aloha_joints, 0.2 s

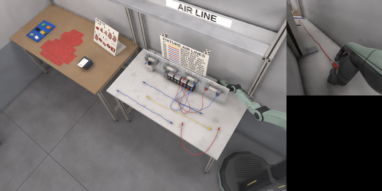R joints -20 31 46 13 -34 21, 734 308 -1, 0 45 -89, 100 -1 -1, 20, tips 22 29 129, 23 84 130, 8 52 90, -13 48 80. Torso joints 805. Base. Camera -398 753 1925, 50 13 -86, 0 -99 -15
[-0.342, 0.533, 0.811, 0.234, -0.592, 0.374, 0.17, 0.022, 0.029, 0.129, 0.023, 0.084, 0.130, 0.008, 0.052, 0.090, -0.013, 0.048, 0.080, 0.805, 0.000, 0.000, 0.000]

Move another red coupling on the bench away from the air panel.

[-0.341, 0.534, 0.803, 0.237, -0.585, 0.370, 0.18, 0.023, 0.029, 0.129, 0.023, 0.083, 0.130, 0.008, 0.052, 0.089, -0.013, 0.048, 0.079, 0.805, 0.000, 0.000, 0.001]
